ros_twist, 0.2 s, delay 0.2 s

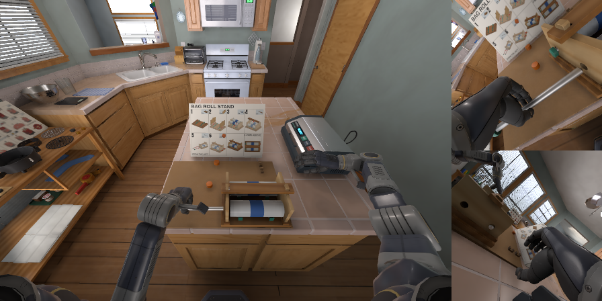R 579 -348 1017, 29 57 -77, 8 79 61, 52, tips 15 13 124, 21 80 125, 4 80 125, -13 81 122, -27 83 110. L 408 146 979, 0 1 -100, -100 4 0, 11, tips 15 -33 124, 21 -59 126, 4 -59 125, -12 -58 121, -28 -56 109. Base. Head 0 41. Camera 118 -1 1533, 75 0 -66, 0 -100 0

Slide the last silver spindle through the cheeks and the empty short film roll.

right_twist: {linear: {x: 0.000, y: 0.000, z: 0.000}, angular: {x: 0.00, y: 0.00, z: 0.00}}
right_gripper: {position: 0.052}
right_thumb: {thumb_x: 0.000, thumb_y: 0.000, thumb_z: 0.000}
right_index: {index_x: 0.000, index_y: 0.000, index_z: 0.000}
right_middle: {middle_x: 0.000, middle_y: 0.000, middle_z: 0.000}
right_ring: {ring_x: 0.000, ring_y: 0.000, ring_z: 0.000}
right_little: {little_x: 0.000, little_y: 0.000, little_z: 0.000}
left_twist: {linear: {x: 0.002, y: 0.003, z: 0.000}, angular: {x: -0.05, y: 0.00, z: -0.01}}
left_gripper: {position: 0.000}
left_thumb: {thumb_x: 0.000, thumb_y: 0.000, thumb_z: 0.000}
left_index: {index_x: 0.000, index_y: 0.000, index_z: 0.000}
left_middle: {middle_x: 0.000, middle_y: 0.000, middle_z: 0.000}
left_ring: {ring_x: 0.000, ring_y: 0.000, ring_z: 0.000}
left_little: {little_x: 0.000, little_y: 0.000, little_z: 0.000}
cmd_vel: {linear: {x: 0.000, y: 0.000}, angular: {z: 0.00}}
head: {pan: 0.00, tilt: 0.00}
